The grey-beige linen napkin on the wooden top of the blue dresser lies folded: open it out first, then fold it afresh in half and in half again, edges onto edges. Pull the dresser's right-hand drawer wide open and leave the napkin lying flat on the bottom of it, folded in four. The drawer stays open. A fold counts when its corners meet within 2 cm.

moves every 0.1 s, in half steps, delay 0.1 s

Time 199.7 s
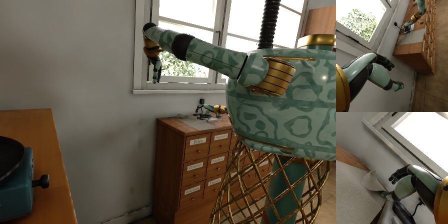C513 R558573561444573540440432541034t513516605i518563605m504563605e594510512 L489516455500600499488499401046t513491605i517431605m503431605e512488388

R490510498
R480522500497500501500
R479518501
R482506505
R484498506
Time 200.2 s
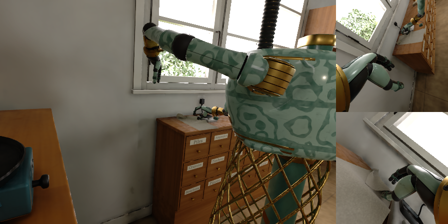C513 R554577562444573539440432542034t513516605i518563605m504563605e595514511 L489516454500600499488499401046t513491605i517431605m503431605e512488388

R488498503
R490498502
R490496502
R496496500
R499496497
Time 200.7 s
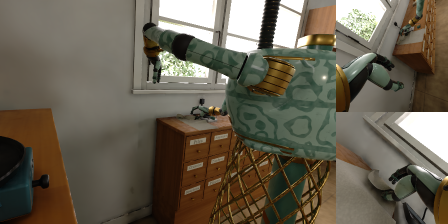C513 R550577564444573539440432542034t513516605i518563605m504563605e595516510 L489516454500600499488499401046t513491605i517431605m503431605e512488388

hold
hold
R503498495500502500500t500505500i500497500m500496500
R503500495499502497500t500506500i500496500m500495500
Rm500495500
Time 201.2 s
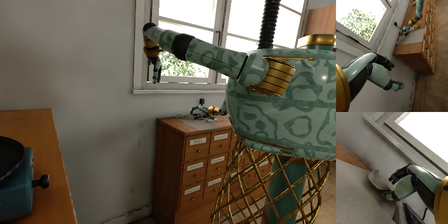C513 R550577564445574539440432543031t513518605i518561605m504561605e595516510 L489516454500600499488499401046t513491605i517431605m503431605e512488388

R503500495499502497500t500505500i500496500m500495500
Rt500505500i500496500m500495500
R503500495499502497500i500496500m500495500
Rt500504500i500496500m500495500
R503500495498502499500t500504500i500496500m500495500
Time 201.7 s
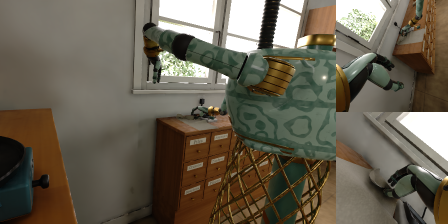C513 R550578564447576539439434545017t513525605i518555605m504553605e595514511 L489516454500600499488499401046t513491605i517431605m503431605e512488388

R503500495497502496500t500505500i500496500m500495500
Rt500505500i500496500m500495500
R504498497t500505500i500496500m500495500
R504500497498502499500t500505500i500496500m500494500
Rt500505500i500496500m500494500
